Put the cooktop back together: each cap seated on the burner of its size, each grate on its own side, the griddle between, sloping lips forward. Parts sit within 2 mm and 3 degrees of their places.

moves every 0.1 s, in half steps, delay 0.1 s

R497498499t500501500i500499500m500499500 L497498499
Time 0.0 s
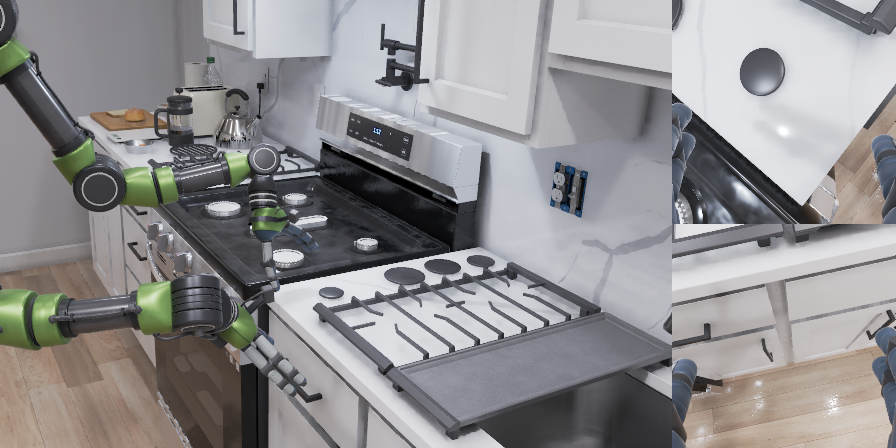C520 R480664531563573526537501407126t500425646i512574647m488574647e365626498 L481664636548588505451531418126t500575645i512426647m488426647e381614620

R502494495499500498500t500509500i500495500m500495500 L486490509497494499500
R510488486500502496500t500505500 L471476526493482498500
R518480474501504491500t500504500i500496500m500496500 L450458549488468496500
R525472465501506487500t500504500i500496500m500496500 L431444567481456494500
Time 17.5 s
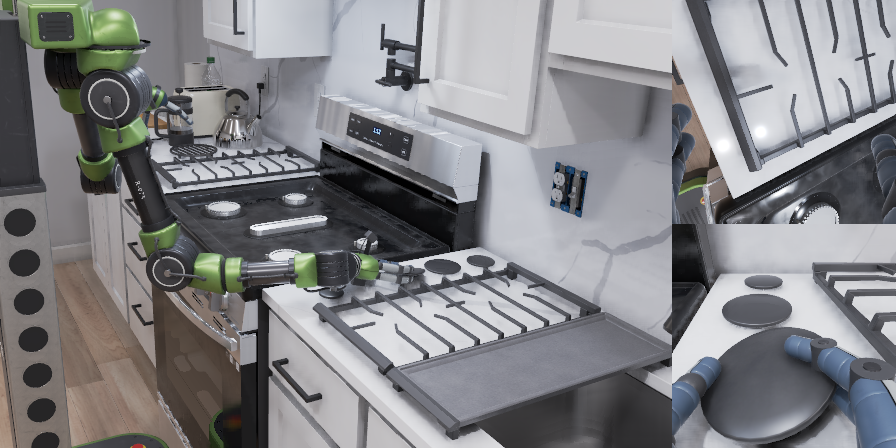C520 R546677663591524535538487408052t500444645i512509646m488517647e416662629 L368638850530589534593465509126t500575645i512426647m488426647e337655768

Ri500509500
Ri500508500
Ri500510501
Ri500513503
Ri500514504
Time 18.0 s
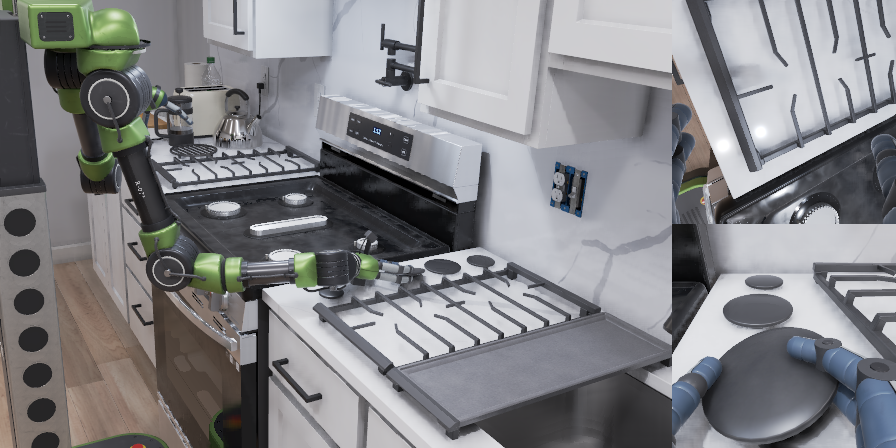C520 R546677664591524535538487408052t500445645i512511644m488517647e416662629 L368638850530589534593465509126t500575645i512426647m488426647e337655768

hold
R499514496494500502500
R499502496500500504500
R499490496505500507500
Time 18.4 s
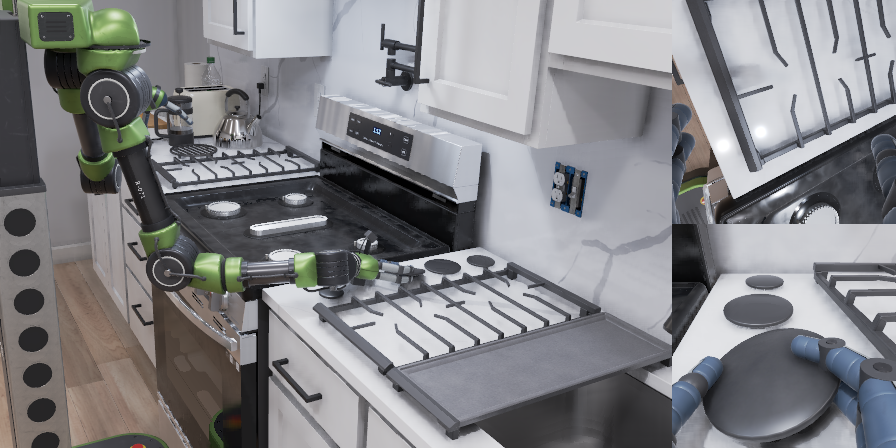C520 R546677664591524535538488408053t500445645i512514646m488517648e416662629 L368638850530589534593465509126t500575645i512426647m488426647e337655768

R499478496507500506500
R497468497508500505500i500496501
R497460497510500505500i500493501
R497464497512500504500i500492501
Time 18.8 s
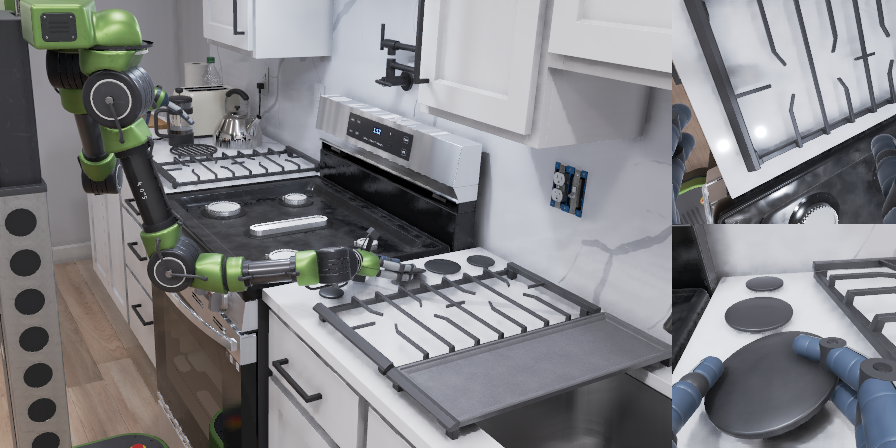C520 R546675663590526536539494408051t500446645i512513647m488516647e416662629 L369638850530589534593465509126t500575645i512426647m488426647e337655769

R497474499i500495501
R499486498i500500501
Ri500506500
hold
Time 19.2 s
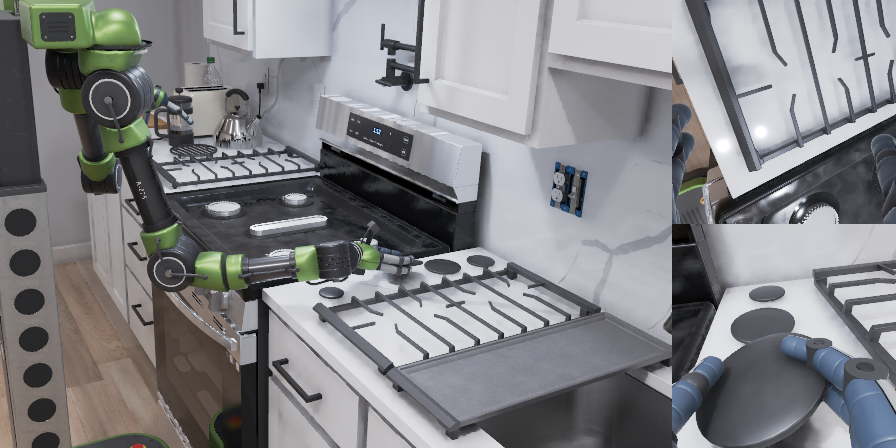C520 R546671663589526537539498408046t500446645i512507647m488511646e416662628 L368637850530589534593465509126t500575645i512426647m488426647e337655768

hold
R483486513
R465476532
R437476560500498500500
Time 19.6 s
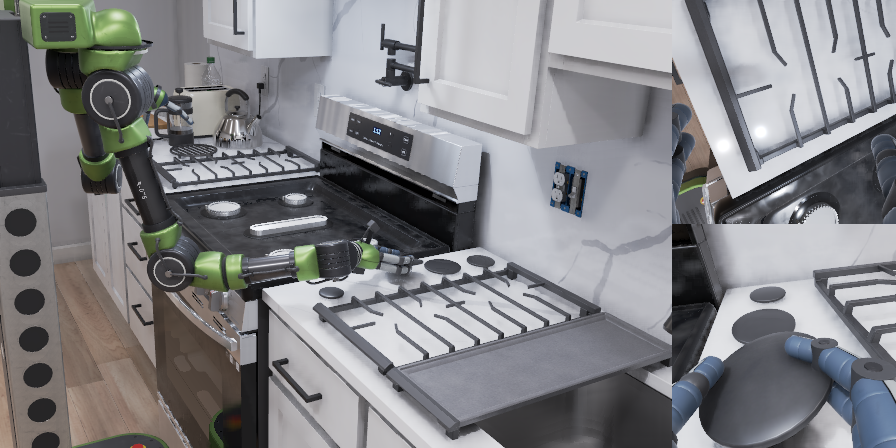C520 R545670664589526537539498408048t500446645i512510646m488513647e416662628 L368637850530589534593465509126t500575645i512426647m488426647e337655768

R415484581
R401492595500496500500
R395496602
R394498604502496499500
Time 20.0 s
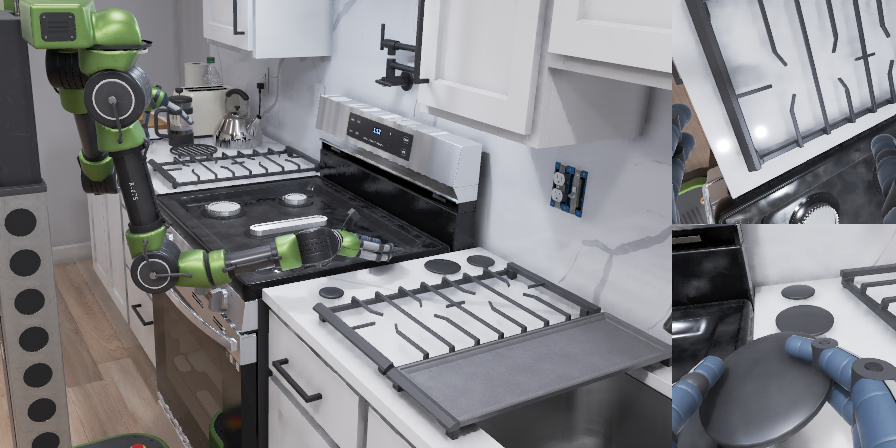C520 R532668677589526538540498408048t500446645i512510646m488513647e406664630 L368638850530589534593465509126t500575645i512426647m488426647e337655768

R394500604502496499500
R394498604
R393498602500496500500
R393498602500496500500
